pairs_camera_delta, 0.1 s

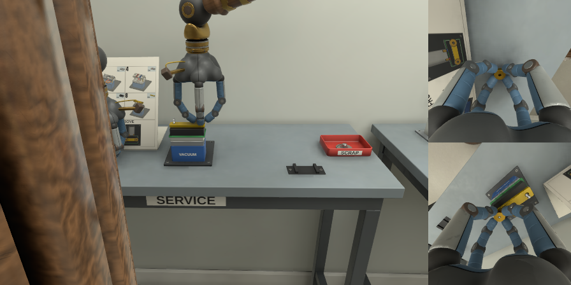R -39 -72 925, 2 90 43, -5 -43 90, 21, tips 0 -21 178, 20 0 178, 0 20 177, -21 0 177. L -317 37 983, 2 90 43, 74 27 -61, 22, tips 0 21 177, 20 1 177, 0 -21 177, -21 1 178. Base. Camera 465, -2 -90 -43

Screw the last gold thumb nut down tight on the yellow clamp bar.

R: position x=+0 y=-1 z=+0 rotation rx=+0.6 ry=+21.6 rz=+10.0 grip=-15 thumb thumb_x=+0 thumb_y=+16 thumb_z=-10 index index_x=-27 index_y=+0 index_z=-17 middle middle_x=-1 middle_y=-24 middle_z=-15 ring ring_x=+24 ring_y=-1 ring_z=-15 | L: position x=-1 y=-2 z=+0 grip=-15 thumb thumb_x=+0 thumb_y=-11 thumb_z=-6 index index_x=-16 index_y=+1 index_z=-9 middle middle_x=+0 middle_y=+15 middle_z=-8 ring ring_x=+17 ring_y=+0 ring_z=-10 | base forward=+0 left=+0 turn_left=+0.0
